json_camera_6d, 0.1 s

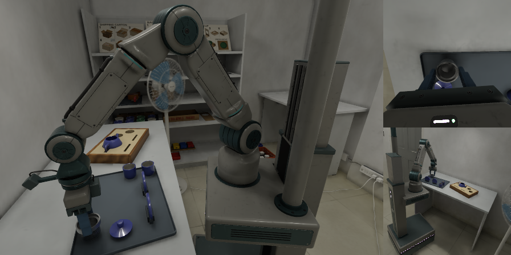R -272 244 512, 1 93 36, -40 -32 86, 57. Base. Camera 1244, -1 -93 -36
{"arm": {"position": [-0.272, 0.244, 0.512], "rotation": [-0.915, 0.155, -0.372, -0.402, -0.322, 0.857], "gripper": 0.057}, "base": [0.000, 0.000, 0.000]}

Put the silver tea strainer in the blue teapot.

{"arm": {"position": [-0.272, 0.239, 0.513], "rotation": [-0.915, 0.155, -0.372, -0.403, -0.323, 0.857], "gripper": 0.047}, "base": [0.000, 0.000, 0.000]}
